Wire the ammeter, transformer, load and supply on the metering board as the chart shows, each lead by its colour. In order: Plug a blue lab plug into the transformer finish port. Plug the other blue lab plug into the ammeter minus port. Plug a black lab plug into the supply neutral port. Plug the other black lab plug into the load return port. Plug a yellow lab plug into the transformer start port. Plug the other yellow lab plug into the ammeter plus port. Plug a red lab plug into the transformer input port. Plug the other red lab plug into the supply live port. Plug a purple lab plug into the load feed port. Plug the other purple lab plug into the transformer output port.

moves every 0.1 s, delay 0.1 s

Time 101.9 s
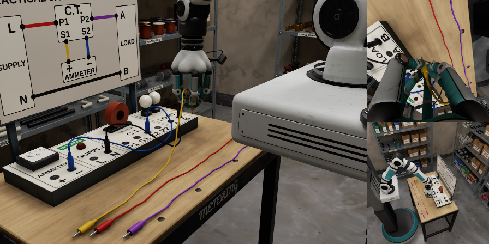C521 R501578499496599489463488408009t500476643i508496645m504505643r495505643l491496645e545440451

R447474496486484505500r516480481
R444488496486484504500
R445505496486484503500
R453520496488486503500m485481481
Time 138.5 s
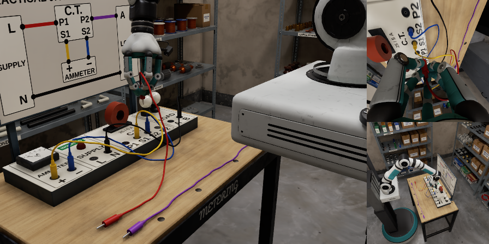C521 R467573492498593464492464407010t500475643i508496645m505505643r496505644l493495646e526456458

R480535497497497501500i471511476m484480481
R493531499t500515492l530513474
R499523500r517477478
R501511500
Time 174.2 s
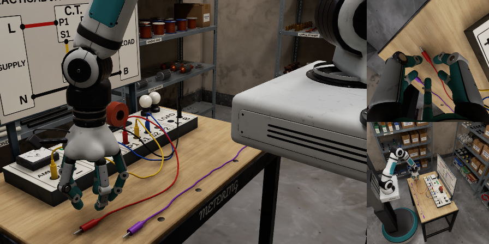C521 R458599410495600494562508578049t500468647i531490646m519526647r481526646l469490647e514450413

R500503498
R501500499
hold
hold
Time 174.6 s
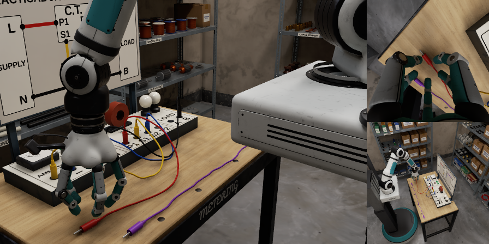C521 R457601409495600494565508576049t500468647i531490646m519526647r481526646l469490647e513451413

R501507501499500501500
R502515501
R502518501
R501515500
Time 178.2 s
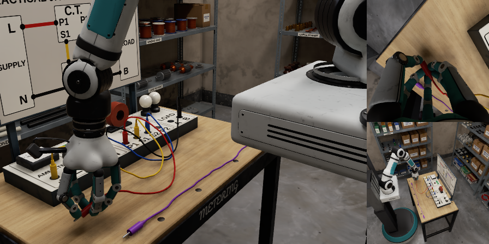C521 R457604409494600493565509576025t500468646i512496647m509512646r490513646l487496647e511452413

R508491508t500509496i485504491m491489492r508490493l516505490
R515483516500501500500t500517492i476507483m485481484r514482485l526508482
R521474525501503499500t500523488i469509475m481475477r518476478l533510474
R523467533503506497500t500522489m482476478r517477479
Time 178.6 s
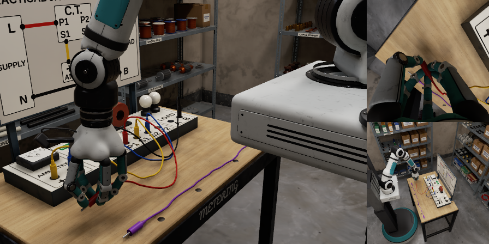C521 R461599414495600493566508575017t500474644i511496646m507508645r492510644l488496647e515449415

R516463537506511494500t500514493i468511474r517479481l533511473
R507462538508515492500i470511475m482480480l532510474
R495462539508517490500l531510475
R485464540507517490500r517480482
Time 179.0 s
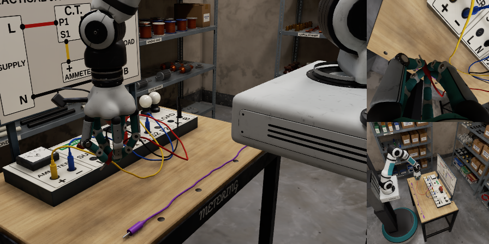C521 R466583430503600502578496562015t500476644i511496646m507508644r492509644l488496647e526440420

R479470542507517489500l532510474
R477477545506517489500
R475486548505516489500
R475494549505516489500
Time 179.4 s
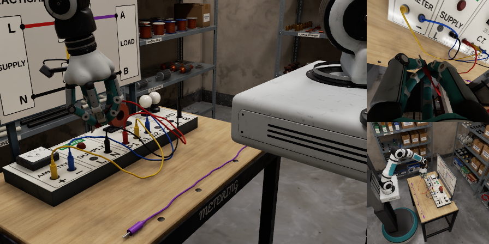C521 R457571450520598508590478539015t500475644i511496646m507508644r492509644l488497647e522444425

R476508546504516489500
R479520542503514490500
R486530529502510493500i469511474m481481480r517482482l532510473
R494534515502505497500
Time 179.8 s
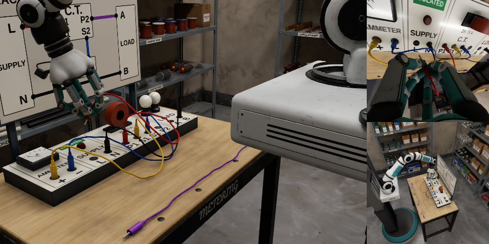C521 R446576469538592506591462517015t500475644i511496646m507507644r492509644l488497647e507462436

R499529505
R501520501
R501510500
hold
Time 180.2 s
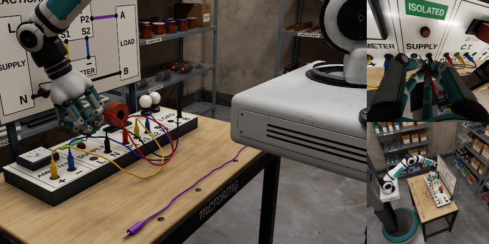C521 R445588471539592506591460514015t500476644i511496646m507508644r493509644l489497646e501473439

R501499500
hold
Rt500513493i469511473m481482481r517482483l532509474
hold
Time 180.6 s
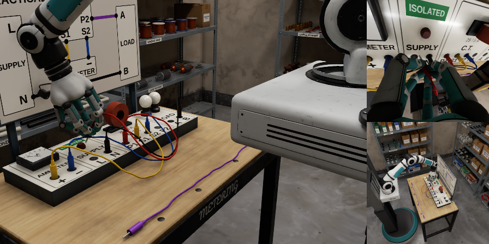C521 R445588471539592506591460514015t500476644i511497646m507508644r493509644l489497646e501473439

hold
hold
hold
hold
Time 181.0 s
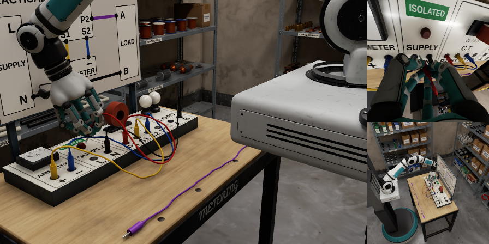C521 R445588471539592506591460514015t500476644i511497646m506508644r493509644l488498646e501473439

Rt500512494i468511473r518483483l533508473
hold
hold
R502502497500500498500
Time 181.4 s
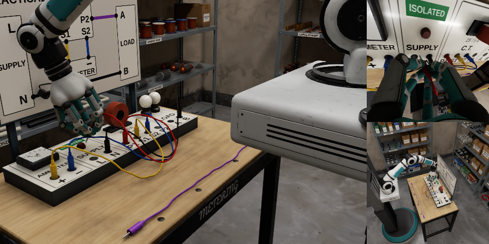C521 R445588471539592506591460514015t500476644i511497646m506508644r493509644l488497646e501473439

R504506492500500496500
R505510488500500494500
R505511486500500492500
R506510489499500494500t500516491i469509476m483477479r516478480l532509475
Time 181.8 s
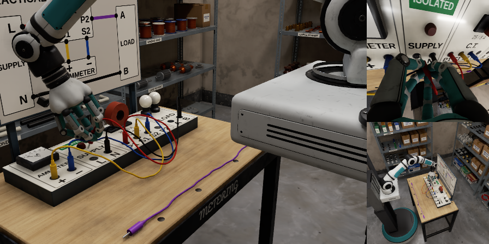C521 R447592467547588507587452514015t500476644i511497646m506508644r493509644l488498646e497479437

R508508494
R509505497
R508504498500500500500
R505504498
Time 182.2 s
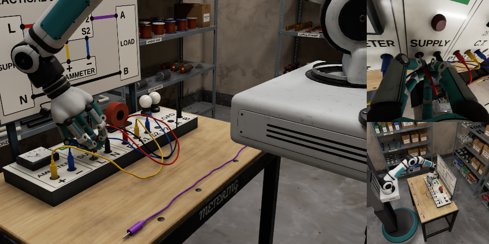C521 R449595465549587506586451514014t500476644i511496646m507507644r493508644l489497646e497479437

R503504499
R502503500
hold
hold
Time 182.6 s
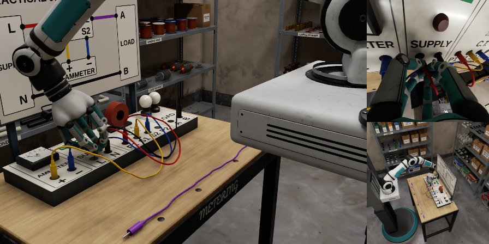C521 R449596465549587506586451514014t500476644i511496646m507507644r493508644l489497646e497480437

hold
hold
hold
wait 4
R501501500
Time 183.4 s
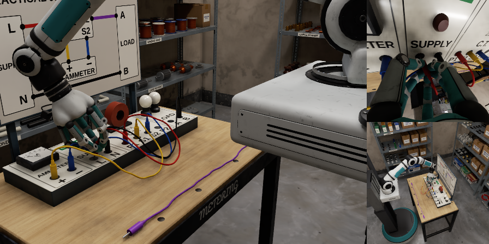C521 R449596465549587506586451514014t500476644i511496646m506507644r493508644l489497646e497480437

R500501499
R498501499
R497501499
R498500500
